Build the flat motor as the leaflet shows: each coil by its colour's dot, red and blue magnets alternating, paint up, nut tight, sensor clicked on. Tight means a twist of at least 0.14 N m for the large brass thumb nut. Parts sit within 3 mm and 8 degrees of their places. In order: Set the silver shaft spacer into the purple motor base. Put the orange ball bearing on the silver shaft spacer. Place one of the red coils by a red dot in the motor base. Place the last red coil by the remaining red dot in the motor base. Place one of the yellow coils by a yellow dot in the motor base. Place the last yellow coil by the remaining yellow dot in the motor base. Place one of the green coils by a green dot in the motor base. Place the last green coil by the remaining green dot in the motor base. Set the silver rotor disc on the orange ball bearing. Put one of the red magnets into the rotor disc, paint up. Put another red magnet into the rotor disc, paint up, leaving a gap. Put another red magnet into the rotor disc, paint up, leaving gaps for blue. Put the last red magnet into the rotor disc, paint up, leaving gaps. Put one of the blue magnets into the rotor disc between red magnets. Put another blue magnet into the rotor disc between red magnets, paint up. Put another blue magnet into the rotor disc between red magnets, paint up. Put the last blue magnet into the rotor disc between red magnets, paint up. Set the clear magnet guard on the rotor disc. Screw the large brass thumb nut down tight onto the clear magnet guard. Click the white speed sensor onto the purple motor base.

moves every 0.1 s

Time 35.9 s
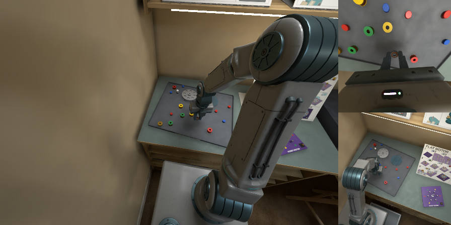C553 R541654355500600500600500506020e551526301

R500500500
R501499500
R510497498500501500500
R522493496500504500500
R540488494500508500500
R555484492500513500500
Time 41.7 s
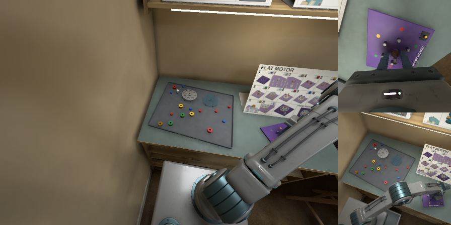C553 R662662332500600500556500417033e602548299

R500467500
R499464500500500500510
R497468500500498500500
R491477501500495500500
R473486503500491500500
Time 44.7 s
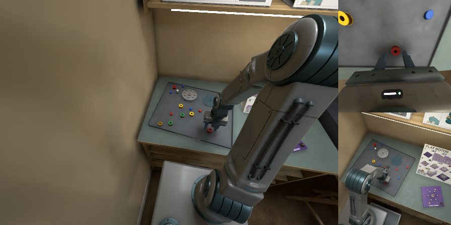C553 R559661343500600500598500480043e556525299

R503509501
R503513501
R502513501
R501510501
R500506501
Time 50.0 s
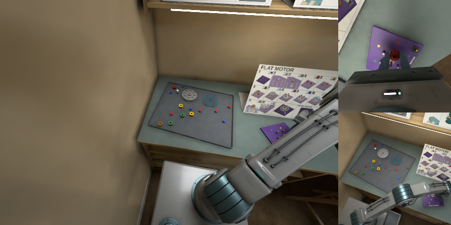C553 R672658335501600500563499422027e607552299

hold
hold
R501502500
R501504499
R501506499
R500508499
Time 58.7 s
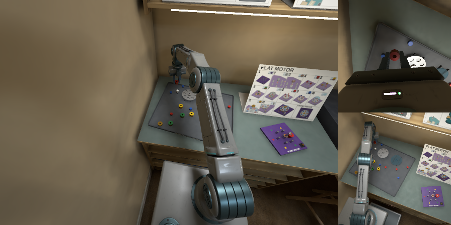C553 R513652433500600500597499523027e533578349

R500500500
R502499499
R508497494500501500500e511488496
R518494486500502501500
R533489476500505501500
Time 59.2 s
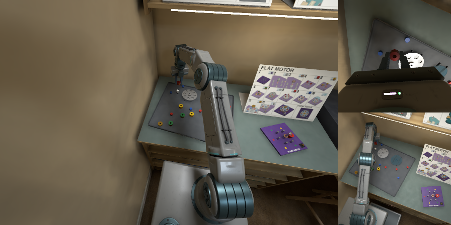C553 R518651429500600501598500521027e537573347

R544486467500508500500
R550485462500510500500
R552486460499512500500
R552489460499514500500
R551492461499515500500
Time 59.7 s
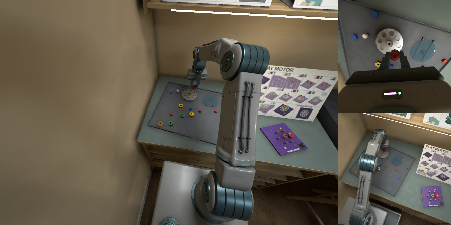C553 R544645410500600501600500501027e552550332

R551495462499516500500
R552497462499517500500
R553499461500517500500
R553500460500517500500
R554500460500518500500
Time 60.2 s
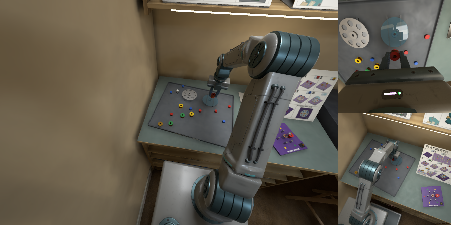C553 R569644392500600501596500474027e561538318

R554501461499519500500
R553500462499518500500
R552499462500517500500
R552499461500517499500
R553500460499516499500
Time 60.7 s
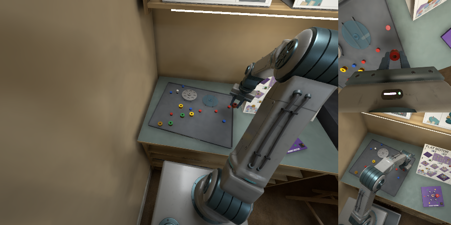C553 R599644370500600501581500442027e569532307

R553500461499515500500
R554500462500514500500
R554499462500513500500
R554498462500511500500
R554499462500509500500
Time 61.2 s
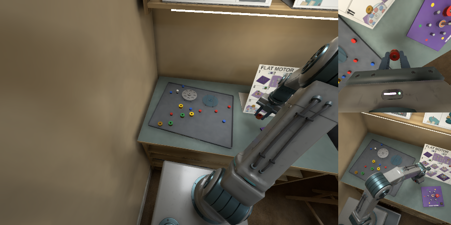C553 R624644352500600500567500426027e578532300

R555500462500507499500
R552501462
R547503463
R538507469
R529512477
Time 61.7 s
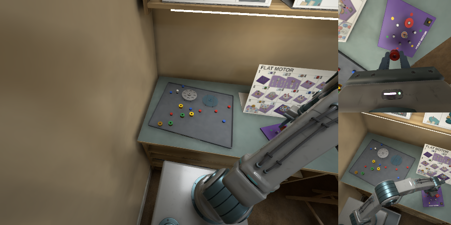C553 R651646333500600500563500422027e589535294

R517519487e518511498
R507524495
R502523500
R500519501
R500513500
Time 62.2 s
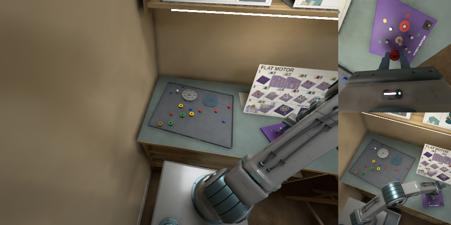C553 R654656331501600500563500422027e596540295

R500508500
R499505500
R499504500
R499502499
R500501499
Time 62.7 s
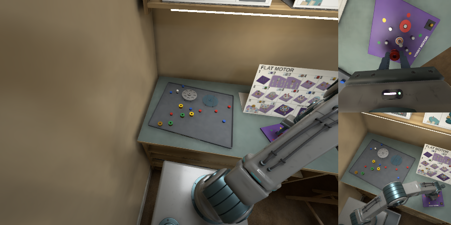C553 R654659330501600500563500422027e597541296

hold
hold
hold
R500502500
R500504500
R500506500
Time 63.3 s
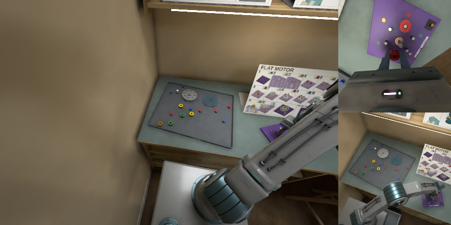C553 R654660330501600500563500422027e598542296

R499508500
R499510500
R499511500
R499509500
R499507500
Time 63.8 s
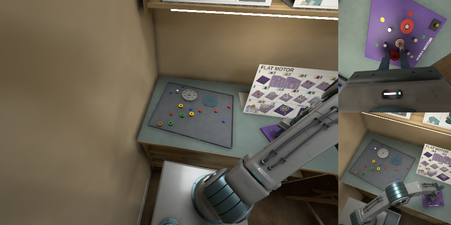C553 R654664330501600500563500422027e599544297

hold
hold
hold
R499500499500500501514
R499500499500500501510
hold
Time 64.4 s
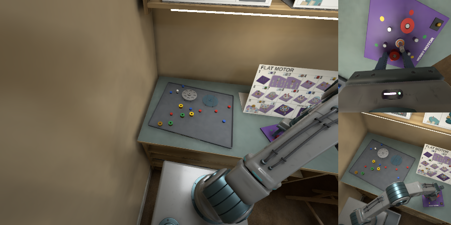C553 R654665330500600500563500422039e600545298

hold
hold
hold
R501489500
R501478501
R500466501
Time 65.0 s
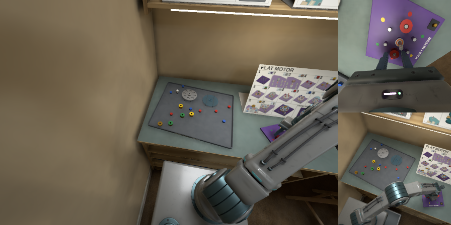C553 R654661330500600500563500422037e598543296

R499461501500500500507
R500463500500499500500
R497471501500497500500
R483481506500493500500
R465488513500489500500
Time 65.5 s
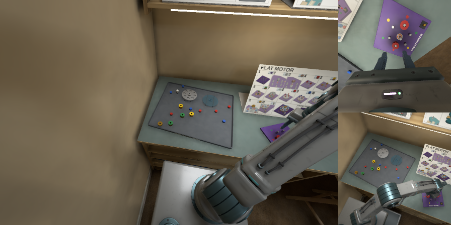C553 R651645331500600501566500425044e590535292

R449494519499487500500
R442497522499487500500
R440500522500485500500
R440500521500482500500
R441501521500479501500
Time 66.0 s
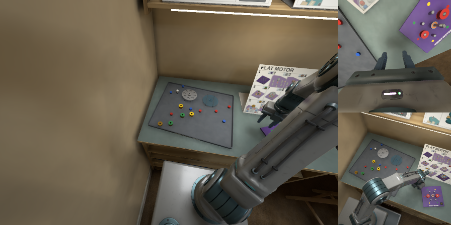C553 R626643341501600500581499442044e576528292

R441501522500478501500
R440501521500478500500
R439500521500478500500
R438500523500479501500
R439501524500480501500
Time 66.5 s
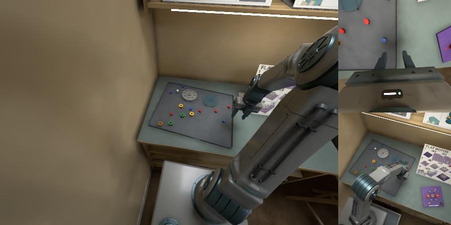C553 R591644353500600500598500481044e566525293

R438501523500481500500
R437501521500482500500
R437502521500485500500
R438504522500489501500e489505516
R440507522500492501500
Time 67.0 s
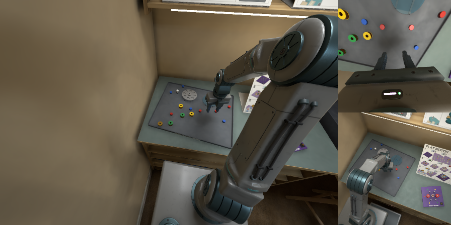C553 R559645364501600500599499510044e557526300

R444511521500495501500
R452518517500497500500
R463524512
R478526507
R489524503
